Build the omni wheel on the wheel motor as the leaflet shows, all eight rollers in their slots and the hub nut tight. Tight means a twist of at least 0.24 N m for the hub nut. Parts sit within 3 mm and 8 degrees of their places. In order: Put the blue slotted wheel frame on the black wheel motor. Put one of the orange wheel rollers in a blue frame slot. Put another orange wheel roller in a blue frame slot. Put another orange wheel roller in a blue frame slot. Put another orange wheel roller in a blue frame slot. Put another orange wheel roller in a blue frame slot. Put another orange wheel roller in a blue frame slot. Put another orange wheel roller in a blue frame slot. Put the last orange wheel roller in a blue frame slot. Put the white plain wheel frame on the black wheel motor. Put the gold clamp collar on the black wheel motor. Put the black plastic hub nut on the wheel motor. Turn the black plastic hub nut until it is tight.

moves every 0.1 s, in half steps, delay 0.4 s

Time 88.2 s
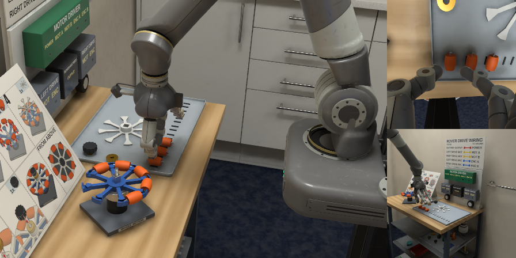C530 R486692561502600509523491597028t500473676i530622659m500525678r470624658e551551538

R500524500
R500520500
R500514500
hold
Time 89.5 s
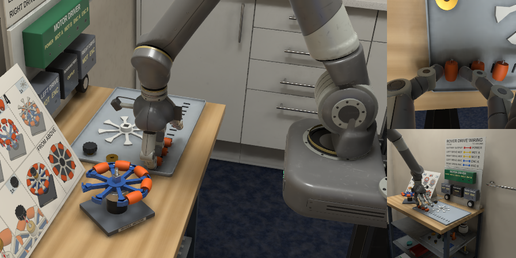C530 R486700562502600509523491597021t500476676i530622660m500521678r470624658e544554539

Rt500509496i500496503m500482493r500493506
Rt500510496i500493506r500491508
R500492500t500511496i500494505m500483493r500492506
R500482500i500495503r500494505
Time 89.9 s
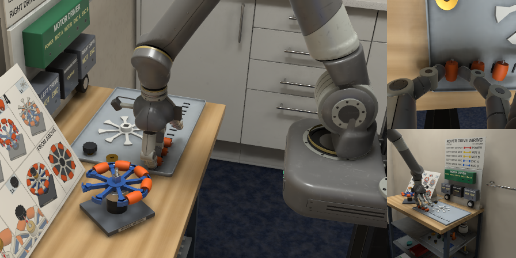C530 R486700562502600509523491597019t500478676i530621660m500520678r470624658e544554539

R500462500i500496503r500494504
R500440496i500498502r500495503
R496418484
R490404471501498497500
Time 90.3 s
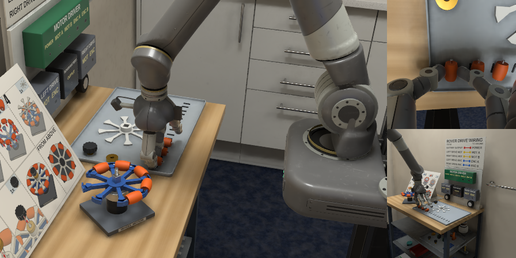C530 R486699562502600509523491597016t500479675i530613667m500518678r470613667e545553539

R484404450501496497500i500498501r500505497
R476414429502496499500i500496502m500484494
R469442406502496499500
R465472388503494496500i500496502
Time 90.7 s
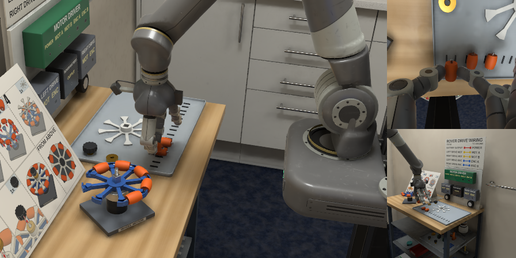C530 R485687560501600509523491597016t500479675i530608670m500518677r470603673e554550537

R460492379503492496500i500495503
R460500375502492499500
R461502372502494499500
R461504376502494499500
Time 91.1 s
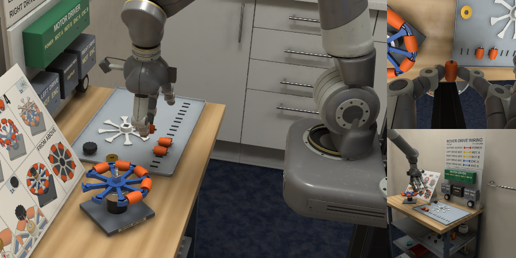C530 R480668542501599511520489597016t500479675i530604672m500518678r470607671e562547532

R466512394500494500500
R476522420501494502500
R488538453
R495548480
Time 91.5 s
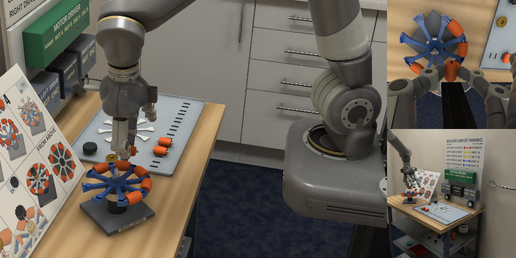C530 R471668514503599513514486598016t500479675i530600675m500518678r470608671e551551524

R498540496
R498524501
R501512502
hold
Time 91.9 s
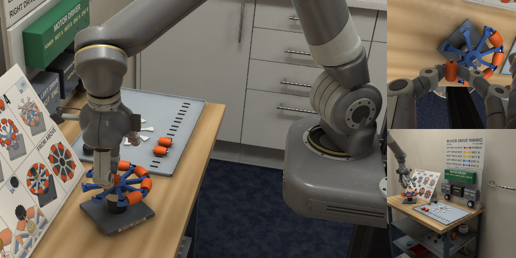C530 R466674498502599515511485598016t500479675i530600675m500518678r470608671e543556519

hold
hold
hold
hold
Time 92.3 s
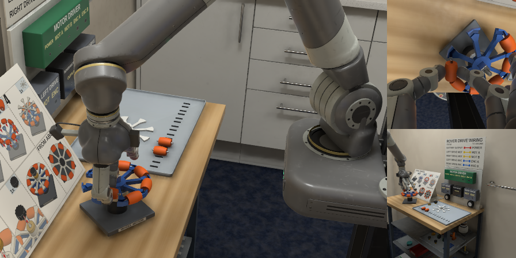C530 R466679498502599514511485598016t500479675i530600675m500518678r470608671e542556518

hold
R498504501
R498510501
R498516501
R500518500
R500516500
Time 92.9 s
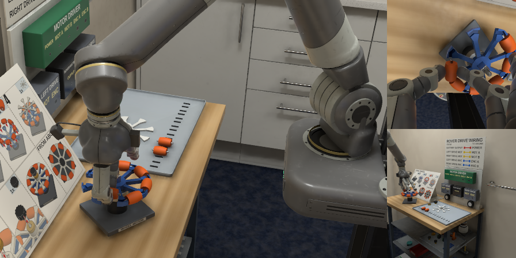C530 R466680498502599514511486598016t500479675i530600675m500518678r470608671e542556518

R501512502
hold
R500500500
hold
